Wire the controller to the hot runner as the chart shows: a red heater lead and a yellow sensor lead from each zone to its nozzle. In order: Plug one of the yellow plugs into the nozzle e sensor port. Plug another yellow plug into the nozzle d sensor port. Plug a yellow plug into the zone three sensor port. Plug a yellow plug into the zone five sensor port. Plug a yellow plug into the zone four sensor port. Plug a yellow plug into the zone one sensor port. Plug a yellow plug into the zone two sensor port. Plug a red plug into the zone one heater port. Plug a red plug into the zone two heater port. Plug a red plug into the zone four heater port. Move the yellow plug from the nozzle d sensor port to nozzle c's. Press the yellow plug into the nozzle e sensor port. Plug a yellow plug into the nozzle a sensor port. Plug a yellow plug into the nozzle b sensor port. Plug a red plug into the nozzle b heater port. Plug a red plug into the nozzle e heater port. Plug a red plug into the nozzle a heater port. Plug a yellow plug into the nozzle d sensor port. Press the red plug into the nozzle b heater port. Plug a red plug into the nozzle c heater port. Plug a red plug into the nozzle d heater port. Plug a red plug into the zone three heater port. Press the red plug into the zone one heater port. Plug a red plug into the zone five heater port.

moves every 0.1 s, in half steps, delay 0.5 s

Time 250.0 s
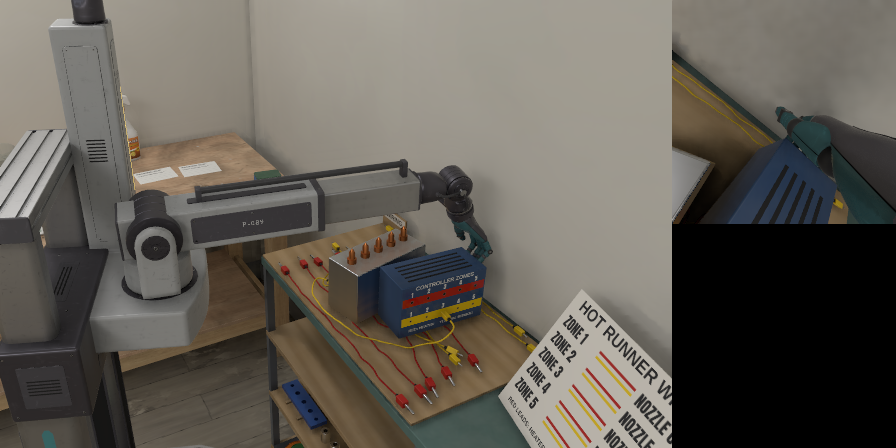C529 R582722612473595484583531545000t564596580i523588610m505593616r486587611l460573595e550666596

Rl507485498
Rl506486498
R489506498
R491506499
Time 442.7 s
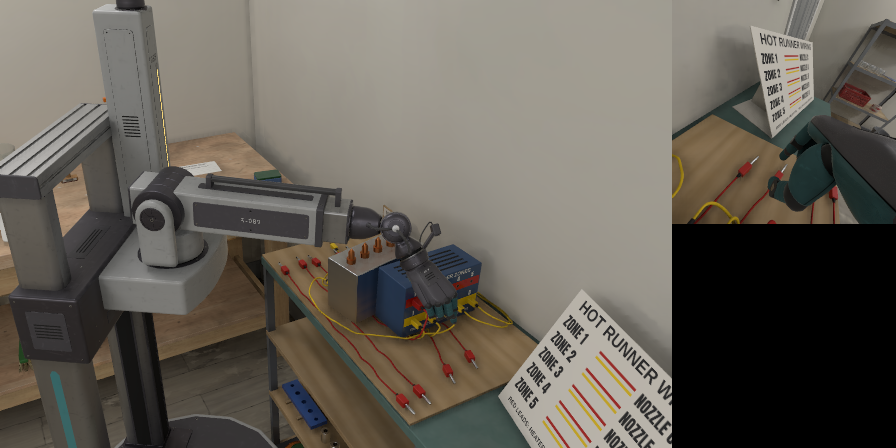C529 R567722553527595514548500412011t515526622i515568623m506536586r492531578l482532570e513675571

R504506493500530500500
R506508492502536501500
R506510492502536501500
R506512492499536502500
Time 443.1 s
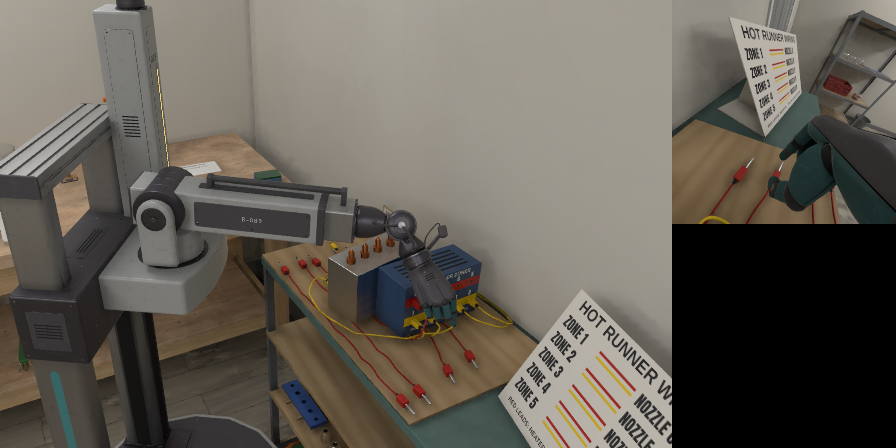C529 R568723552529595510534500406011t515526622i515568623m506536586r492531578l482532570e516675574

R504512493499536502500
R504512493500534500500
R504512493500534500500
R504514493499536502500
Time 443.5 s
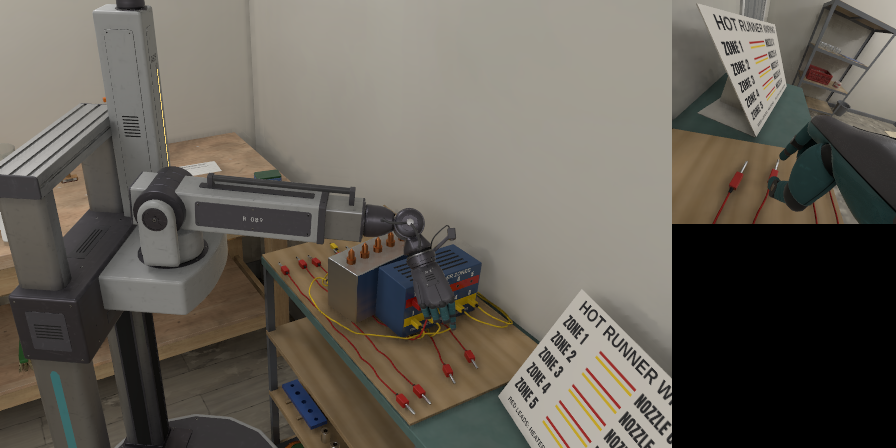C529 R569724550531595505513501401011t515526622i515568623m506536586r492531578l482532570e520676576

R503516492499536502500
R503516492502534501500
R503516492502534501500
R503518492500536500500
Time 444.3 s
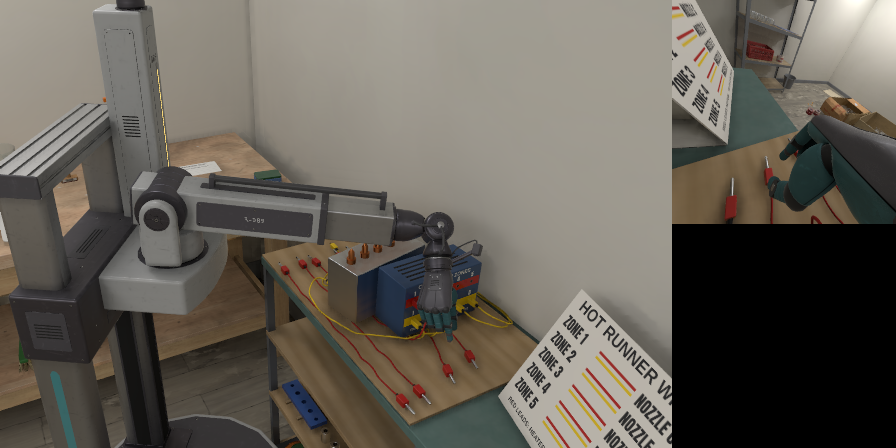C529 R570730547529595489463500407011t515526622i515568623m506536586r492531578l482532570e537681581

R502518494500534500500
R502518494500534500500
R502520494500536500500
R501520496502536501500
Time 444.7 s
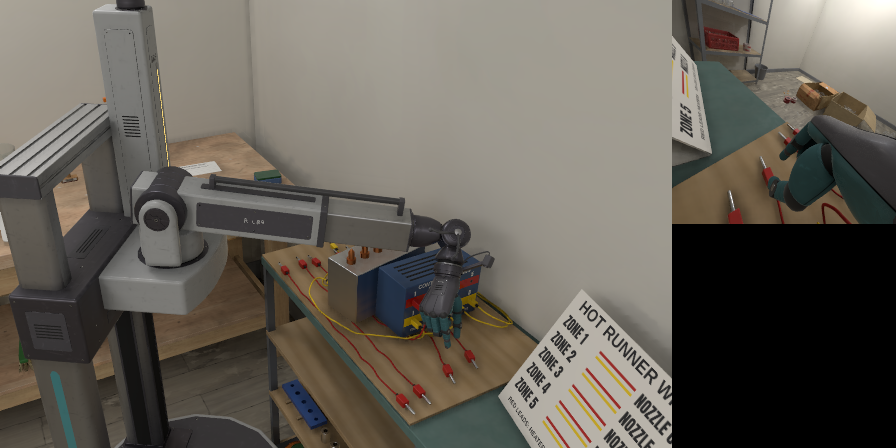C529 R570734546524595480437500423011t515526622i515568623m506536586r492531578l482532570e547684580

R501520496502534501500
R501520496502534501500
R501520496500534500500
R501516496500526500500
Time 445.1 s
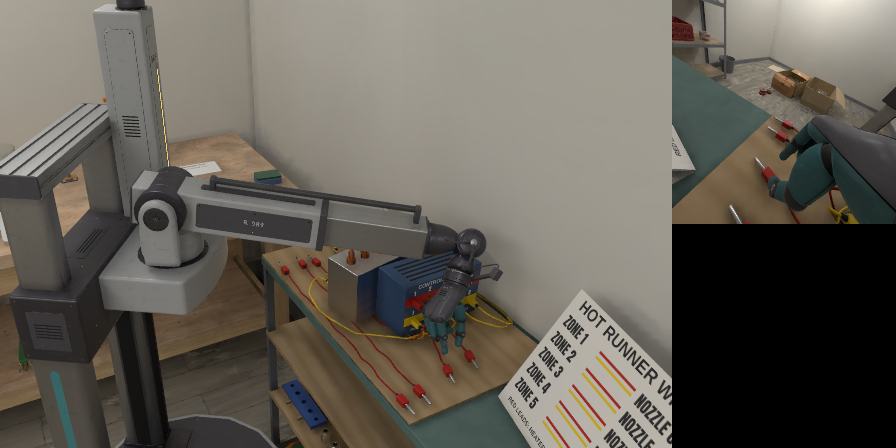C529 R570738544518595474418500443011t515526622i515568623m506536586r492531578l482532570e556688578

R499510497502518501500
R499506497502510501500
R501502498
hold
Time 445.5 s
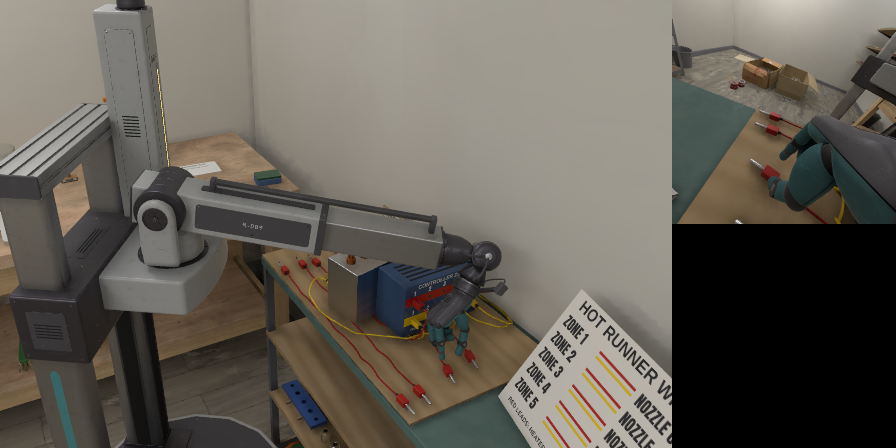C529 R569743544511595471406500467011t515526622i515568623m506536586r492531578l482532570e564692573

hold
hold
R500506500
R499510502
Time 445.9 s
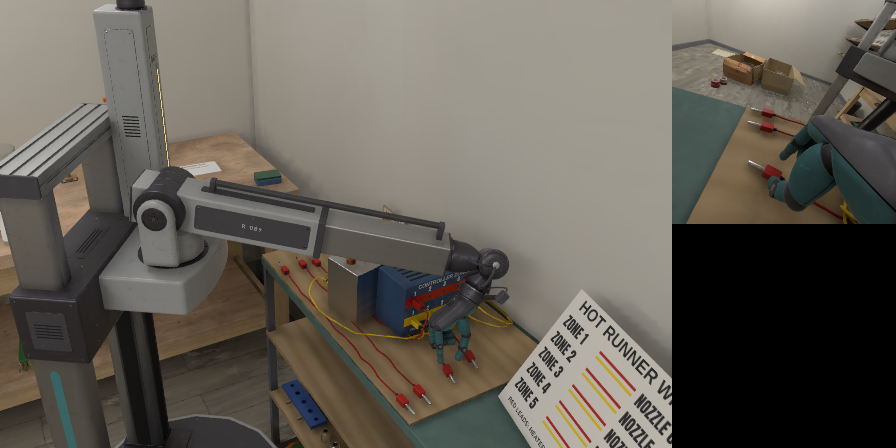C529 R569745543507595470402500478011t515526622i515568623m506536586r492531578l482532570e568694570

R499512502
R499510502
R499510502500498500500
R499510502
R500512500
R501512498
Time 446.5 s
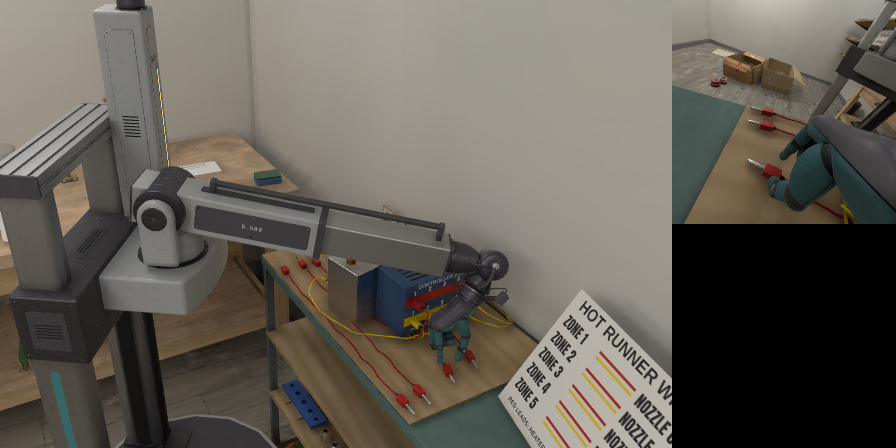C529 R569746544507595470402500478011t515526622i515568623m506536586r492531578l482532570e568695570

R501510498
R501510498
R500510500
R500508500
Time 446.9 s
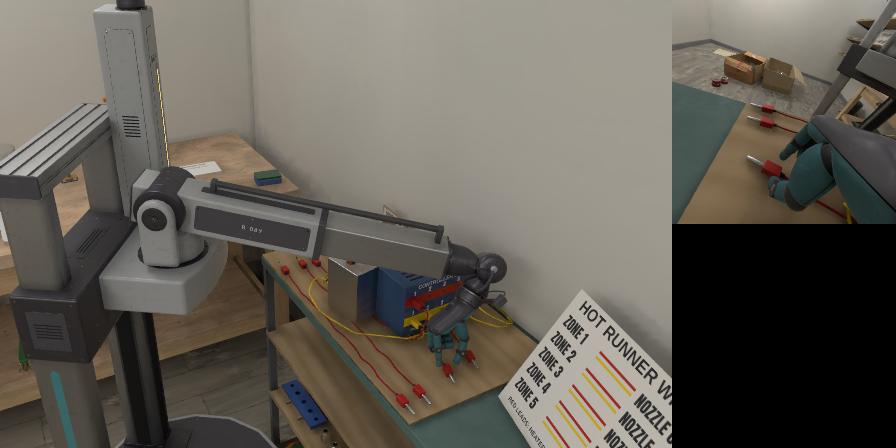C529 R569748544507595470403500477011t515526622i515568623m506536586r492531578l482532570e567697571

hold
hold
R501500498
hold
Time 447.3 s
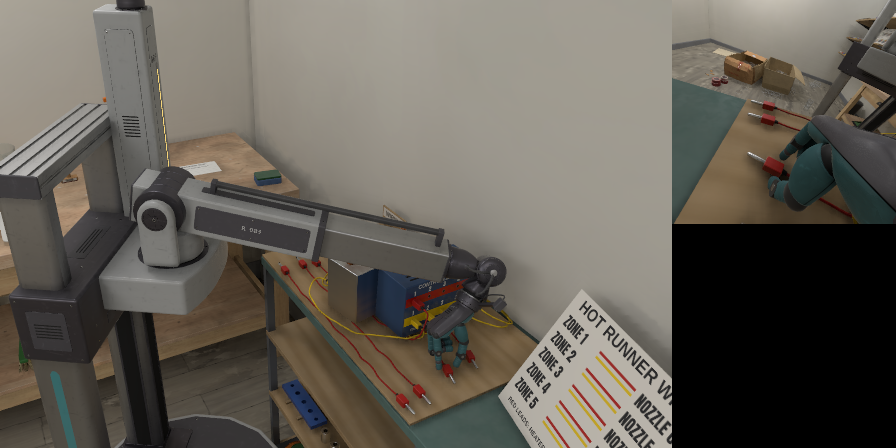C529 R569750544507595470403500477011t515526622i515568623m506536586r492531578l482532570e567699571

Rt500503500i500495499
Rt500505500i500494499
hold
Rt500504500i500500501
Rt500504500
Rt500504500i500501500
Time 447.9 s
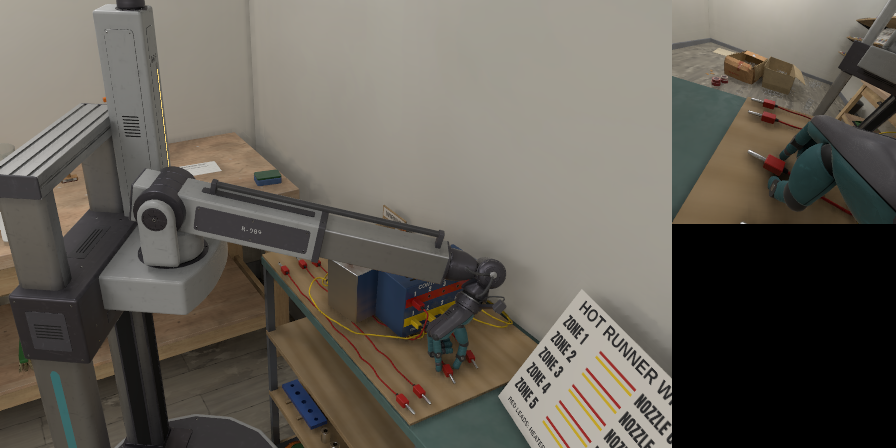C529 R569751544507595470403500477011t515526622i515568623m506536586r492531578l482532570e567700571

Rt500504500i501497500
Rt499504500i500497500
Rt500499500i500502500
Rt502515494i502488497m500499498r500499498l501500499
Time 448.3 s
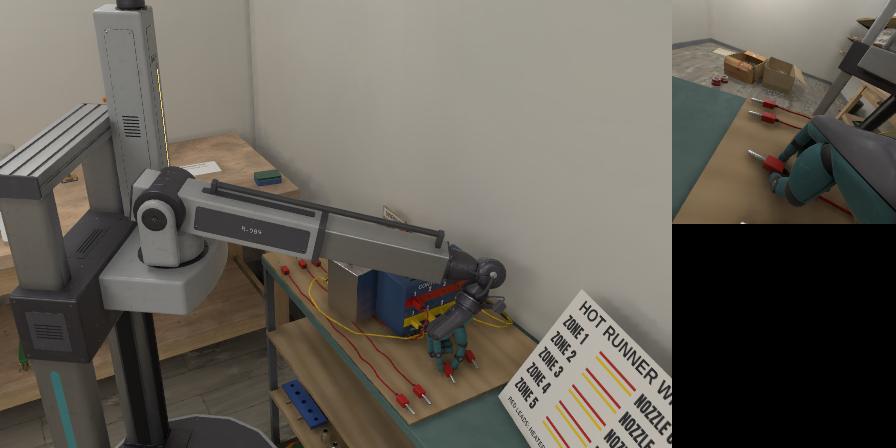C529 R569751544507595470403500477004t515532622i516564622m506536586r492531578l482532570e567700571

Rt504530484i505471489m500498496r500499496l501499496
Rt507540474i508459479m500498496l502499496
Rt506537476m500498496r500499496l502499496
Rm501498496r500499496l502500496
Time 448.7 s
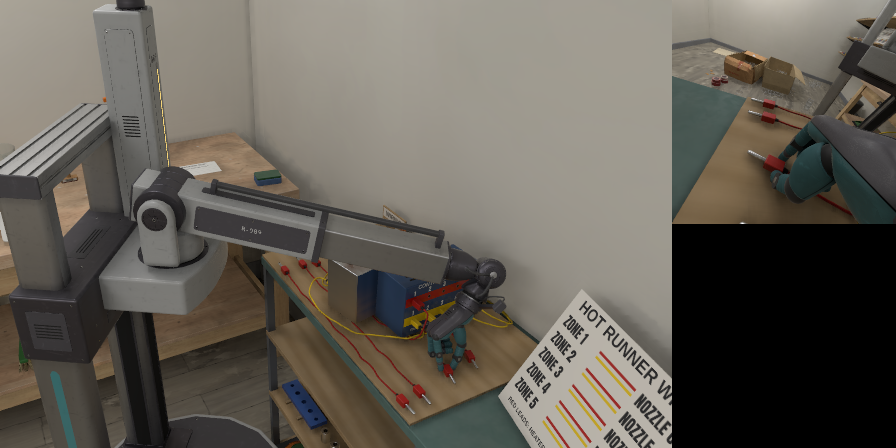C529 R569751544507595470403500477000t515535622i516564622m506536586r492531578l482532570e567700571

Rm501499496r500499496l501499496
Rm500499496r500499496l501499496
Ri508459479m500499496r500499496l500499496
Rt506535477m500499496r500499496
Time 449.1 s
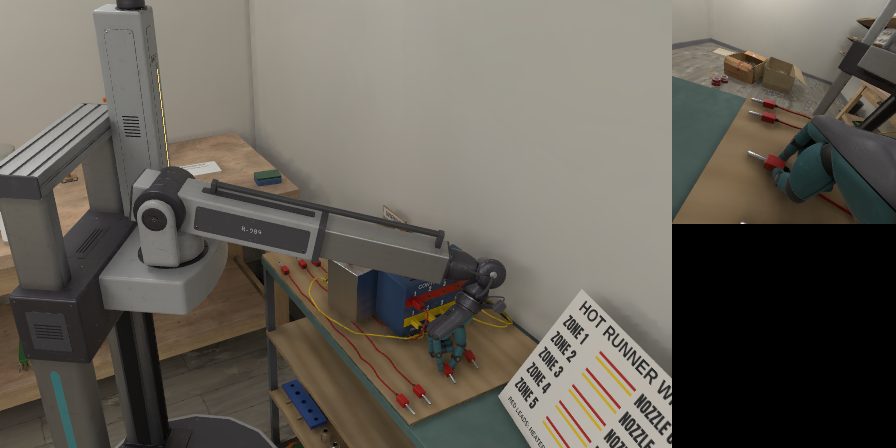C529 R569751544507595470403500477000t515539621i516563622m506535583r492531575l483531566e567700571

R502496501501496498500m500499496r500499496l500500498
R502490504503488499500m500499496r500500496l500501498
R502484508504478501500m500499496r500500496
R501480513506470502500
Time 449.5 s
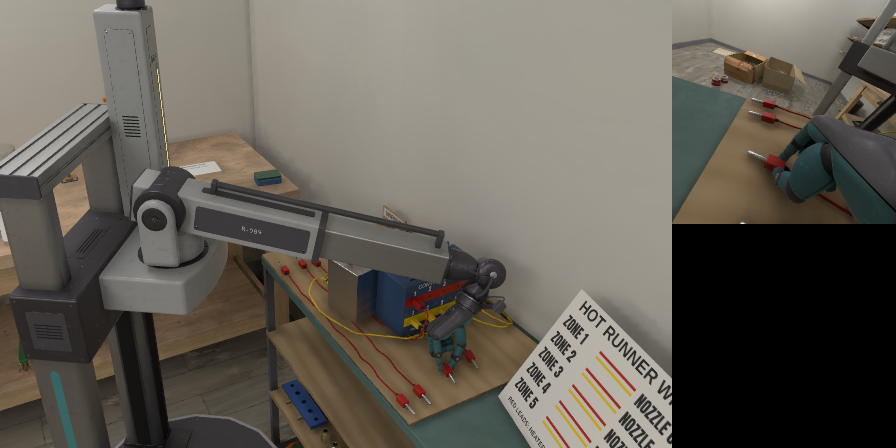C529 R569751544507595470403500477000t515539620i516563622m507534579r492529571l484531562e567700571

R501476513507466500500t507537476m500500497r500500497
R503476514507464500500
R503476514506464502500
R504478512506464502500
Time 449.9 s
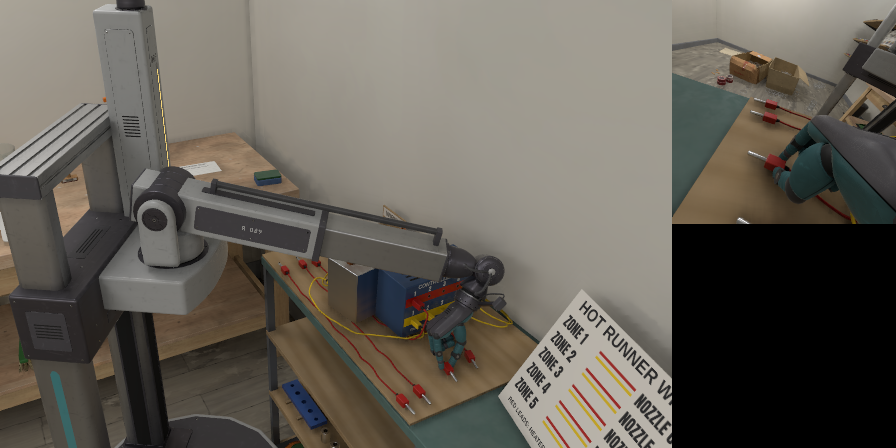C529 R569750545509596472404501471000t515539620i516563622m507532574r492529566l483531558e566699572

R504480512506464502500
R503480514503464502500
R503482514502464501500
R502486511502466501500
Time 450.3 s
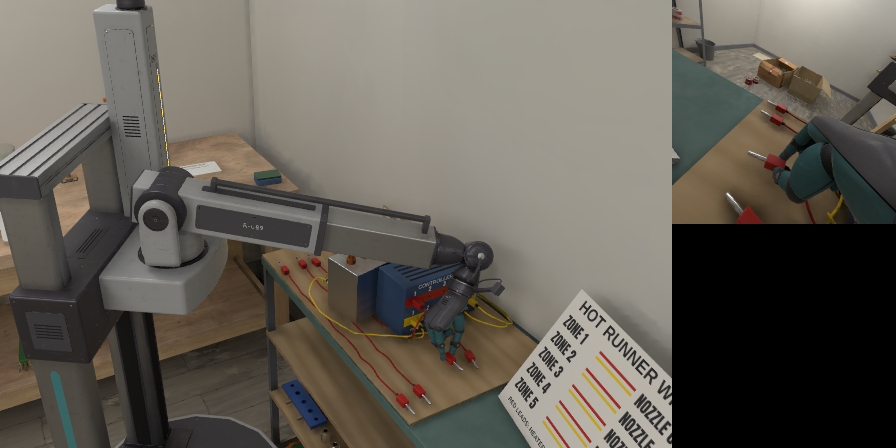C529 R570745548515597480415502447000t515540620i516564622m507532571r492529564l483531557e560694577

R502486511502464501500
R502486511503464499500
R502488511501464498500
R502488511500464500500
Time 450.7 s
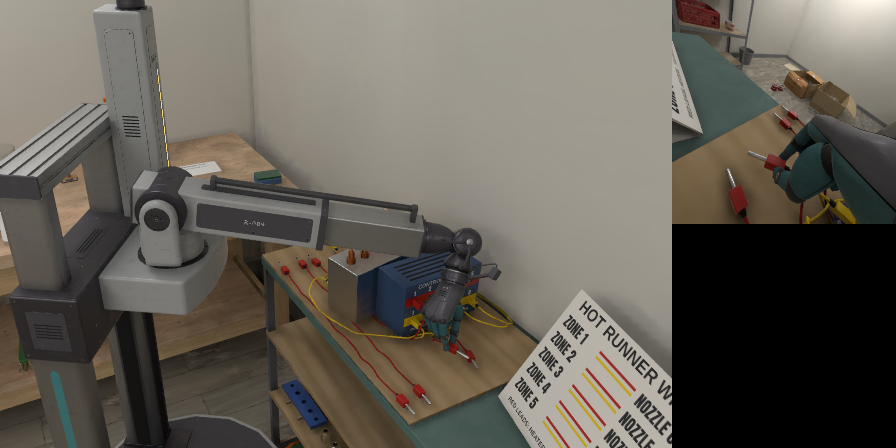C529 R571741552518598488433503426000t515540620i516564622m507532571r492529564l483531557e554689581

R502488511500464500500
R502490511501464498500
R502490511499464497500
R502490508499464497500
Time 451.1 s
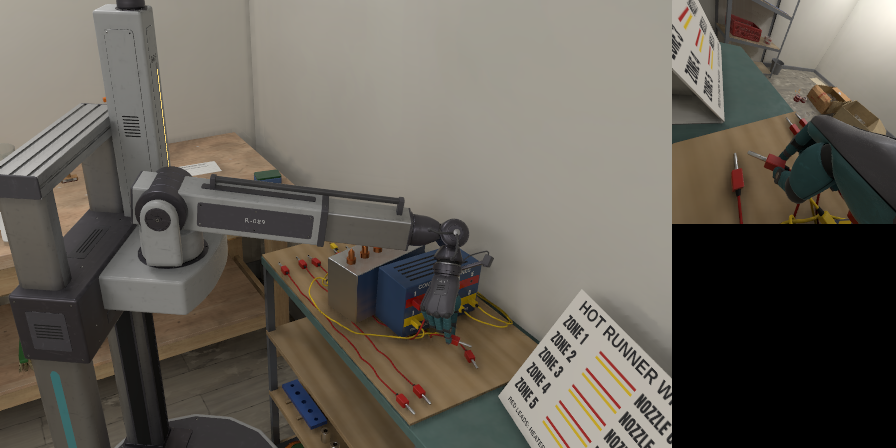C529 R571738555520598494455504411000t515540620i516564622m507532571r492529564l483531557e547686584

R502490508499464497500
R500492510499464497500
R500494510499464497500
R500494507502464497500
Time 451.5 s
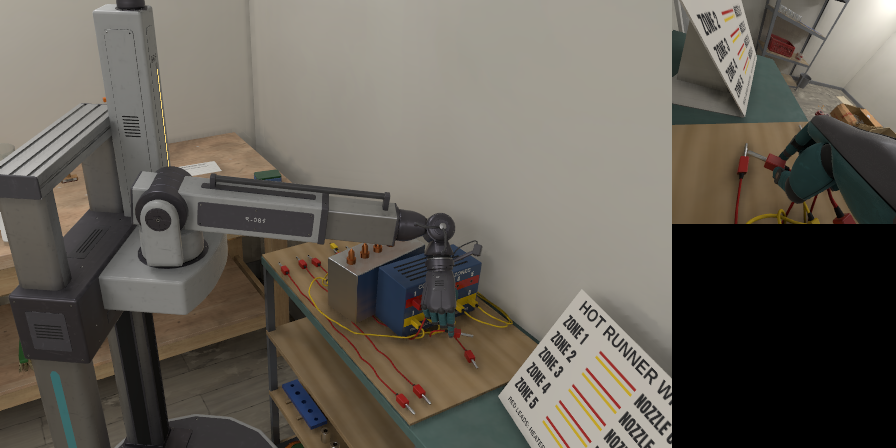C529 R572735558521598500482504402000t515540620i516564622m507532571r492529564l483531557e539684586

R500494507502466497500
R501494506501466496500
R499496504499472497500
R499500502501486498500
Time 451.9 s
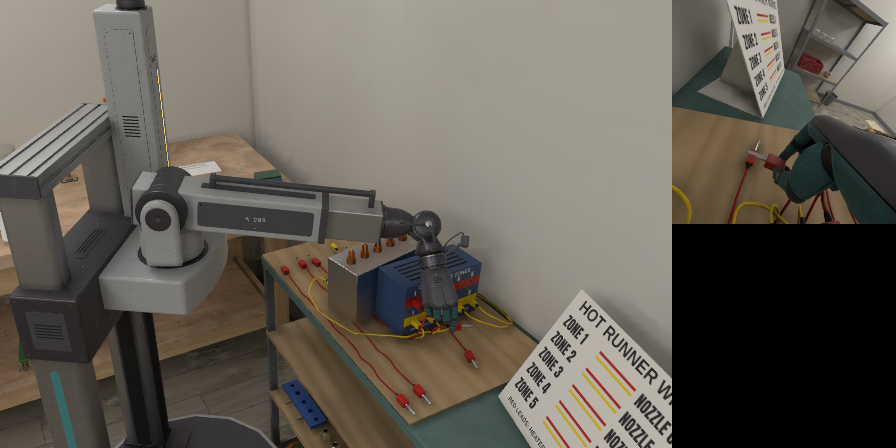C529 R572734560522598504506503400000t515540620i516564622m507532571r492529564l483531557e531682585

R501500498
hold
hold
hold
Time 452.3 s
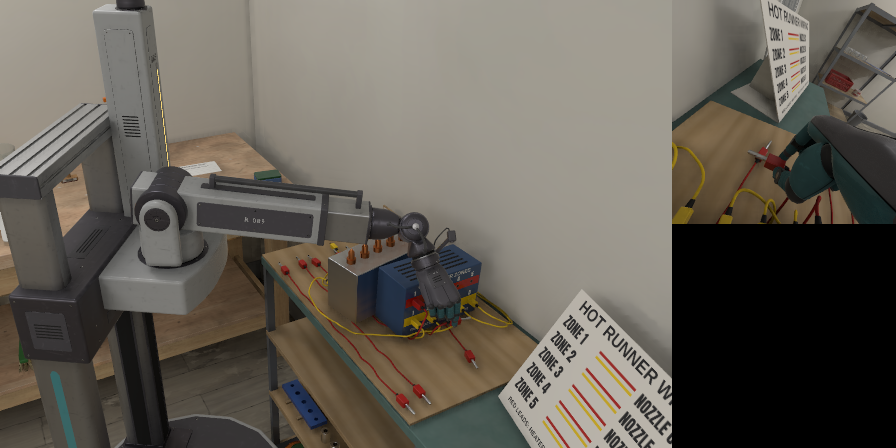C529 R572732562522597511533503406000t515540620i516564622m507532571r492529564l483531557e524681583

R501498503501486498500
R501498506502470497500
R499496504502464497500
R499496504502464497500
R499498504503464495500
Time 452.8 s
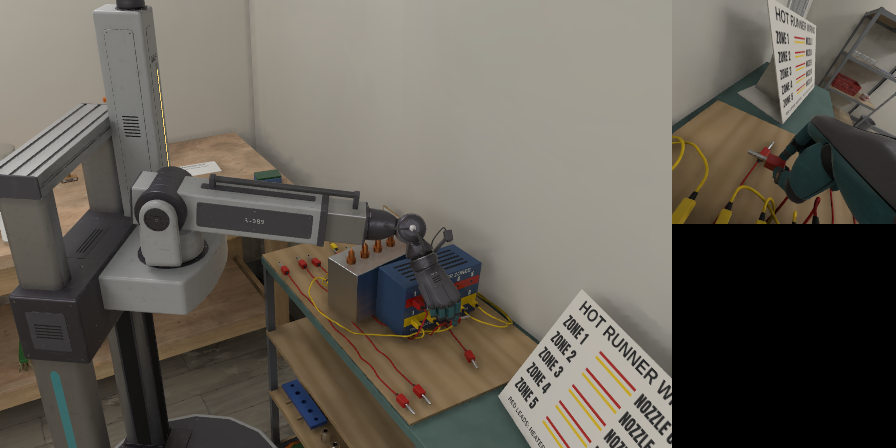C529 R572732563522597512538503408000t515540620i516564622m507532571r492529564l483531557e522681582

R499498504503464495500
R501496503505464496500
R501498503505464496500
R499498502505464496500
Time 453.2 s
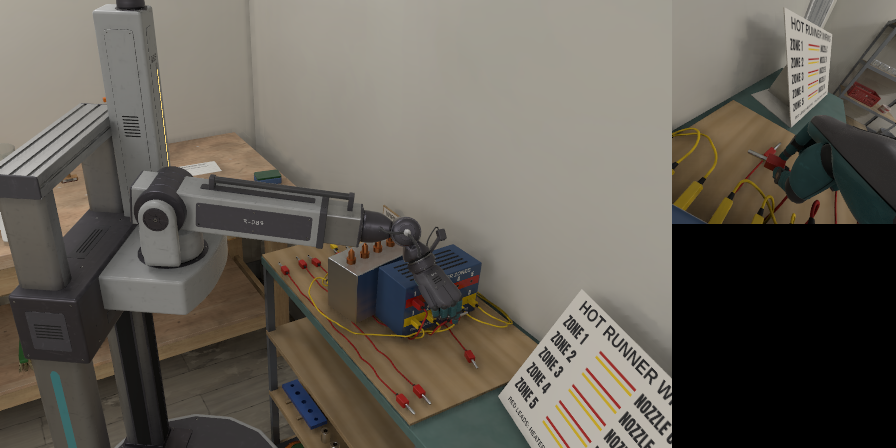C529 R572732564521596517554503416000t515540620i516564622m507532571r492529564l483531557e518681578

R499498502505464496500
R500498500507464497500
R502500501507464497500
R500500500507462497500
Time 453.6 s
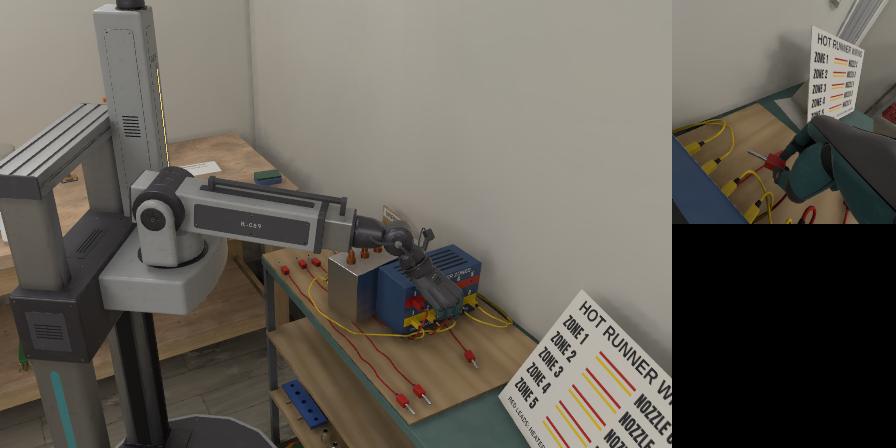C529 R571731566518595523573503432000t515540620i516564622m507532571r492529564l483531557e515681572

R500500500506464499500
R500498500507464500500
R501498498508464498500
R501500498508464498500
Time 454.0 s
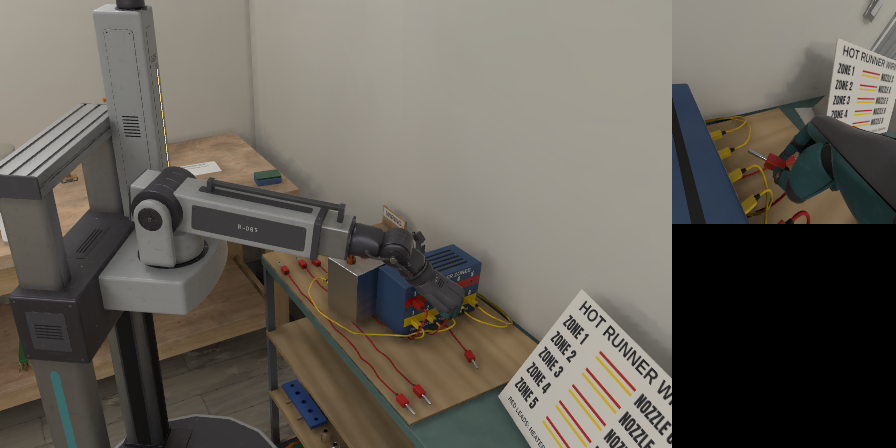C529 R571731567513594532590503457000t515540620i516564622m507532571r492529564l483531557e514681564

R501500498507464500500
R503500499507464500500
R501500498509464501500
R501500498508464503500
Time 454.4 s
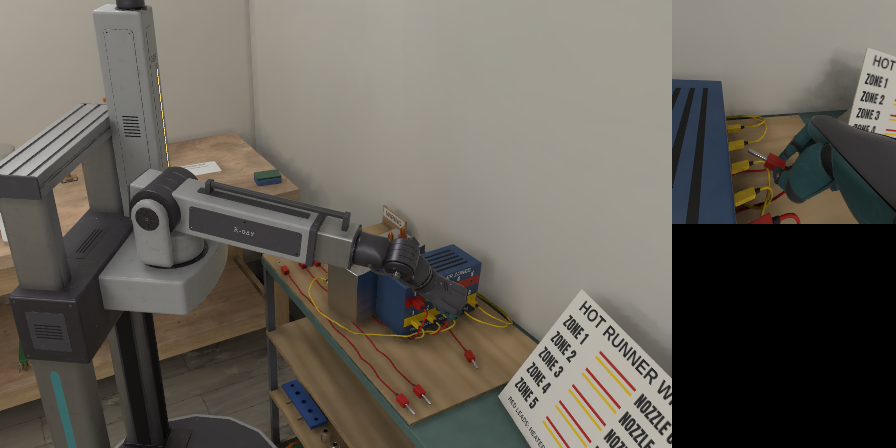C529 R570731567505593537598502480000t515540620i516564622m507532571r492529564l483531557e516682556

R501500498508464503500
R501500498508464503500
R501500498508464503500
R501500498505472503500
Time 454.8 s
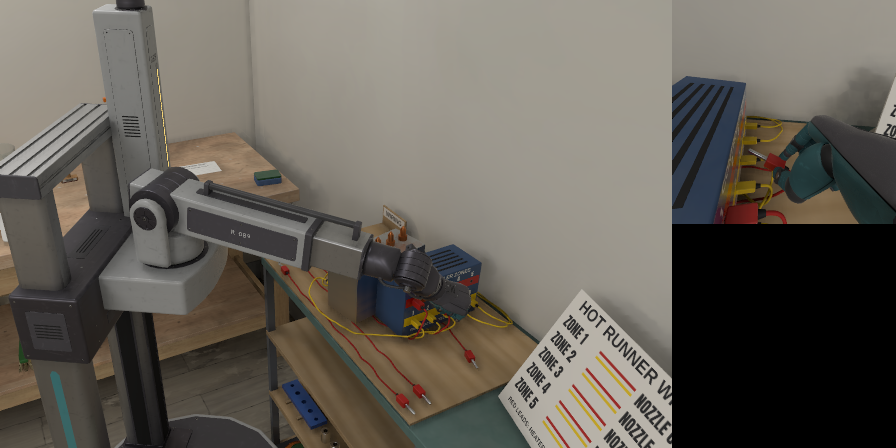C529 R570730567494590542599501511000t515540620i516564622m507532571r492529564l483531557e522683548

R501500498503482502500
R501500498503490502500
hold
hold
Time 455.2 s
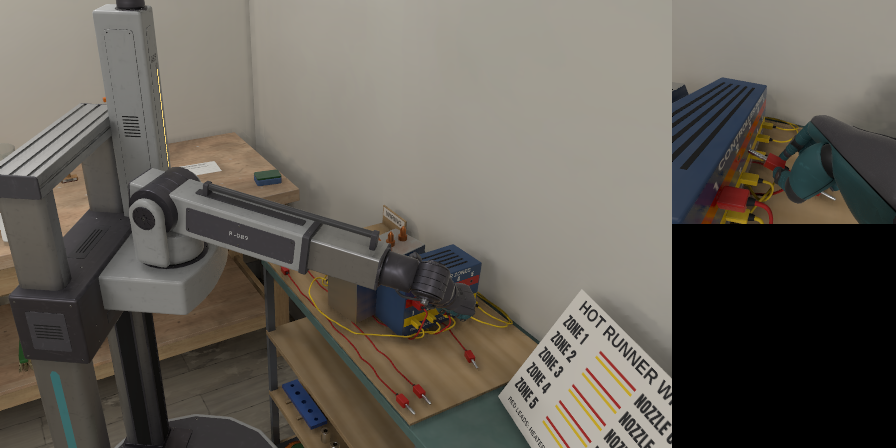C529 R570730567483588544594501534000t515540620i516564622m507532571r492529564l483531557e531685540

hold
hold
hold
R502500501
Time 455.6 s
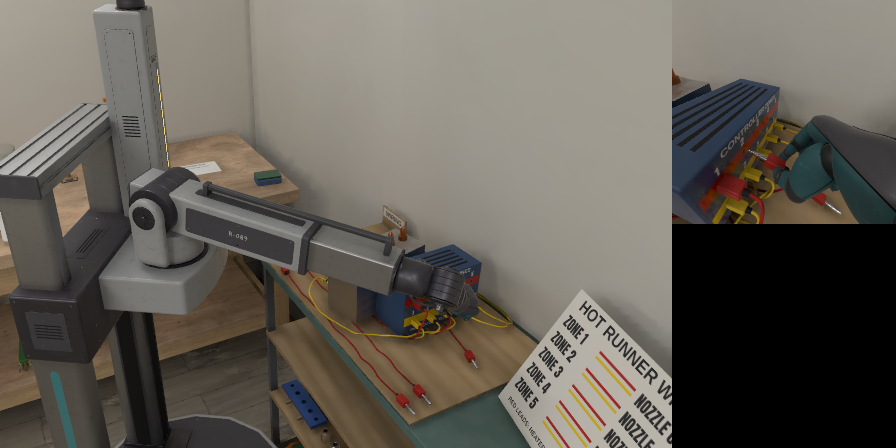C529 R569730567474586543586501551000t515540620i516564622m507532571r492529564l483531557e537686537

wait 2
R500500500
hold
R500500500498500499500
R498498499495500497500
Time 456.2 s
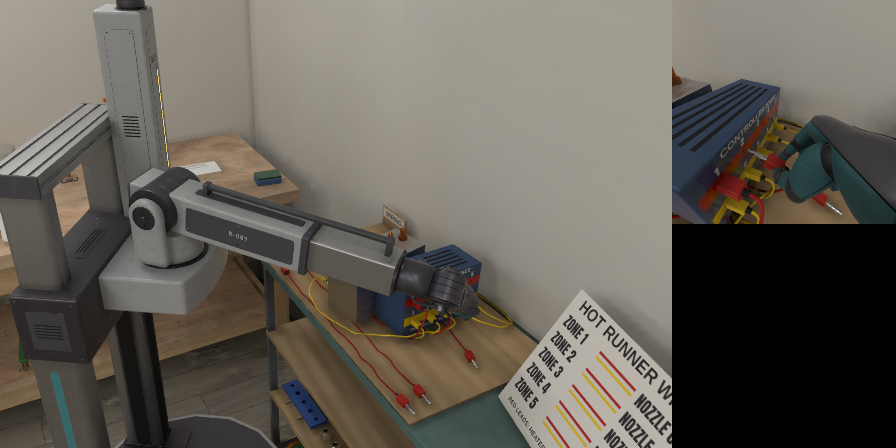C529 R569730567473586543586501551000t515540620i516564622m507532571r492529564l483531557e537686537

R496496502492500494500
R496496502490500493500
R496496502490500493500
R495494504490500493500
R495494504492500494500
R497494505492500494500
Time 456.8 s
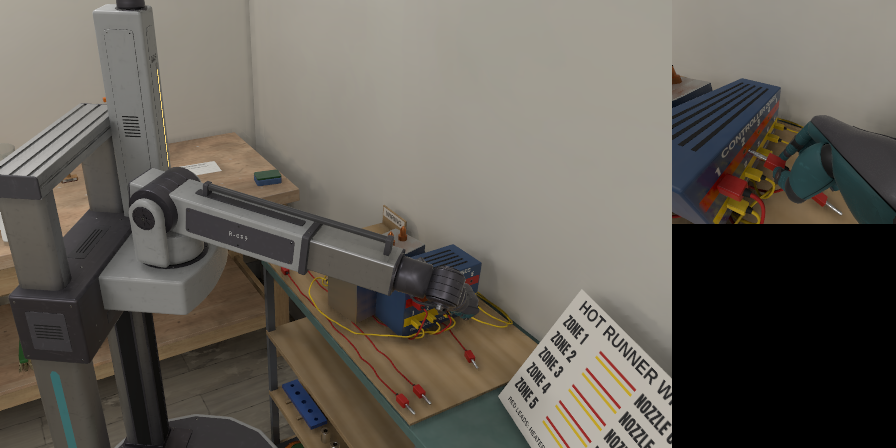C529 R569730568474587542586501551000t515540620i516564622m507532571r492529564l483531557e536685538

R499494504491500496500
R497494505492498497500
R497494505493500496500
R497494505490500493500i509457478m500500499l501500500
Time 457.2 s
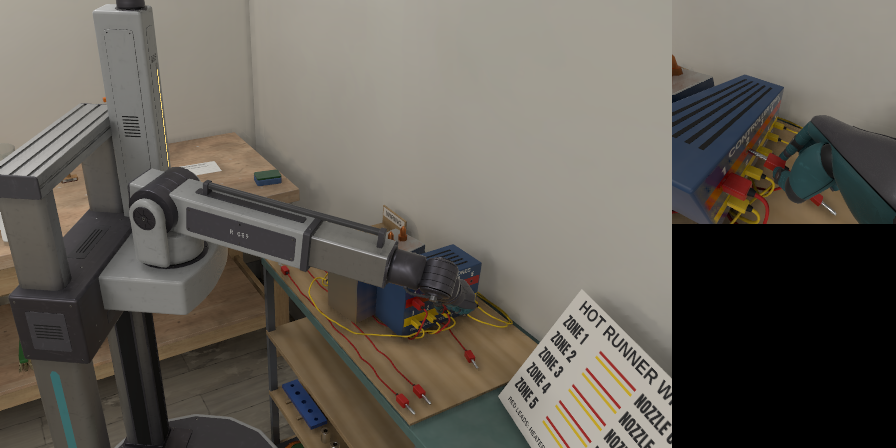C529 R568729568479591535586500551000t515540620i516564622m507532571r492529564l483531557e533683542

R495492504490500493500
hold
R500498500498500499500
hold
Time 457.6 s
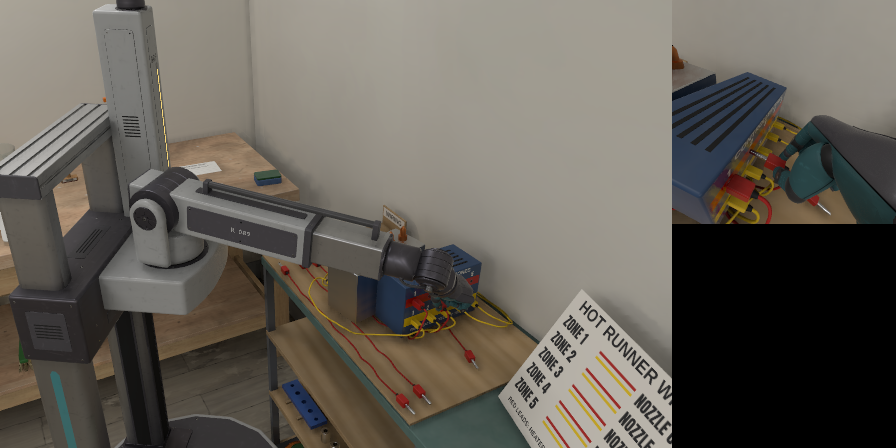C529 R567728569481594529586501552000t515540620i516564622m507532571r492529564l483531557e531680545

hold
hold
hold
hold
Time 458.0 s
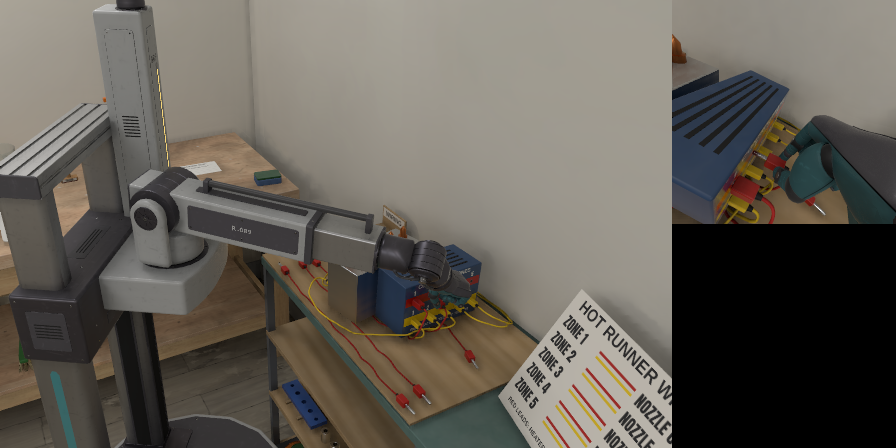C529 R567727570486596524586500551000t515540620i515564622m507532570r492528564l483531556e528678548

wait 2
R499498502
R497498505
R496498507
R497498508
R497498508
R494498508
R494500508
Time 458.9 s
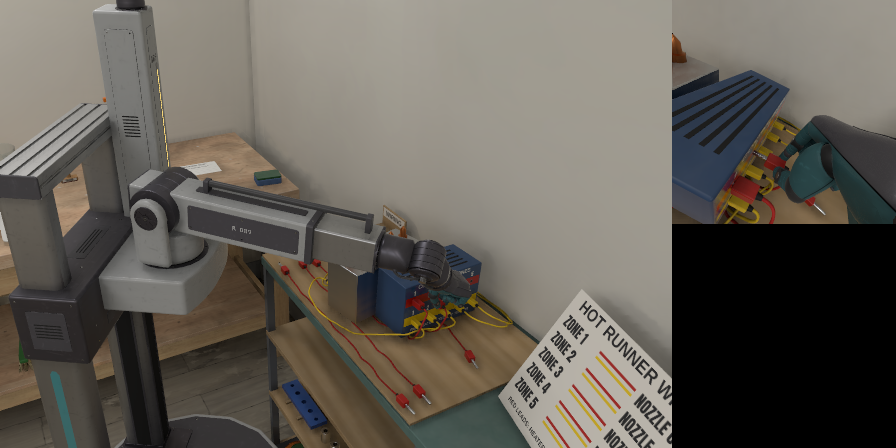C529 R566727570486596524586500551000t515540620i515564622m507532570r492528564l483531556e528678548

R496500507
R496498507
R494498508
R492500509
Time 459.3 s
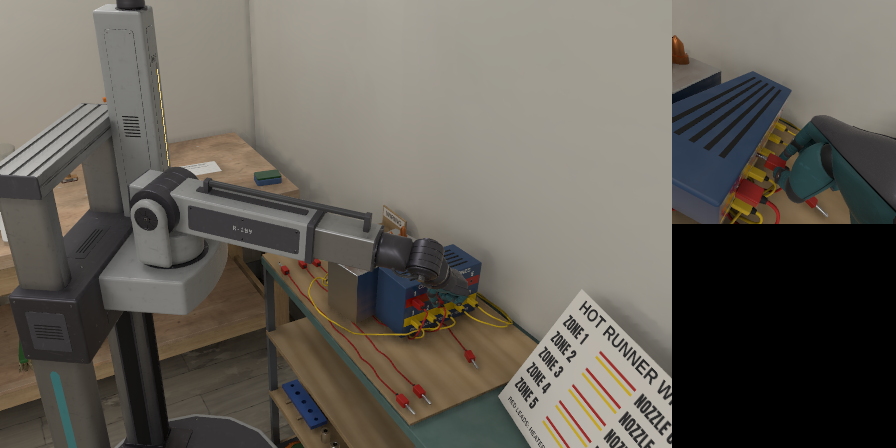C529 R566727572486596523586500551000t515540620i515564622m507532570r492528564l483531556e527678550

R492500509
R490500508
R490500508
R490500508
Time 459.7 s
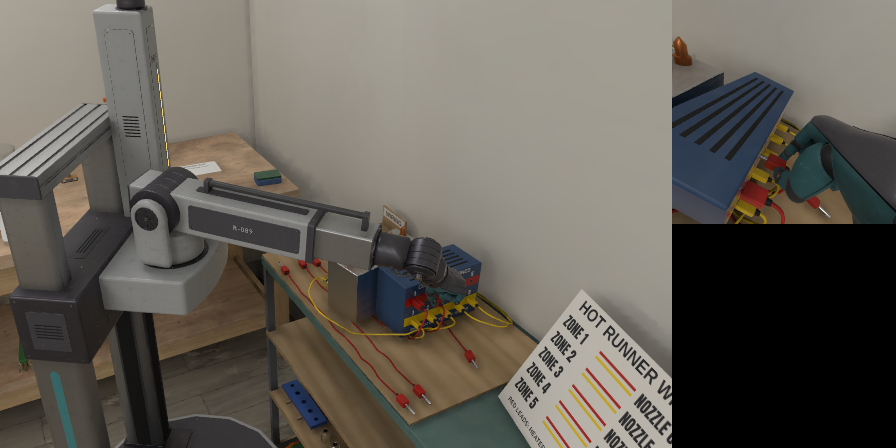C529 R565727573486596523586500551000t514540620i515564622m507532570r492528564l483531556e526678551

R490500508
R488500507t507534477i509455477
R488498507
hold
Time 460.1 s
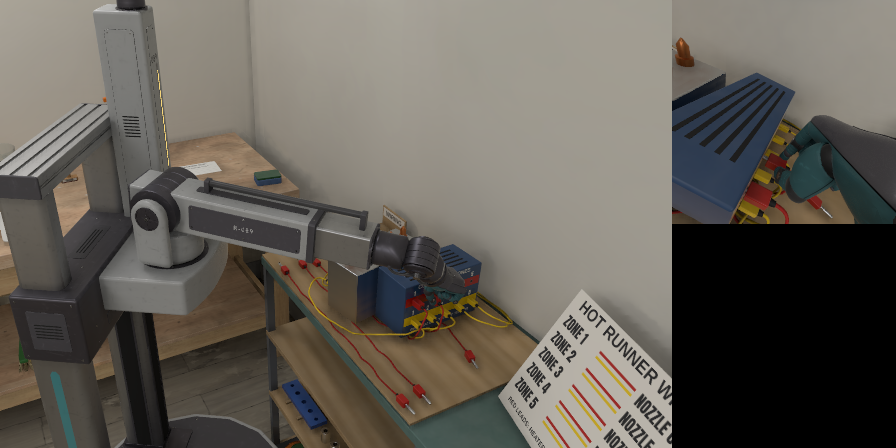C529 R564727573486596523586500551000t514541620i515565622m507532570r492528564l483531556e525678552

hold
hold
R492500504t509532479
R489500505
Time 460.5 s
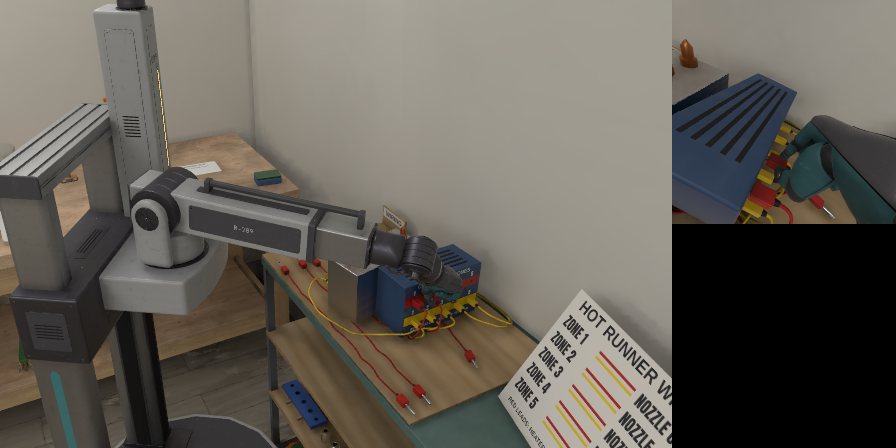C529 R563727574486596523586500550000t514542620i515565623m507532570r492528564l483531556e524678552

hold
hold
hold
hold
R491500506
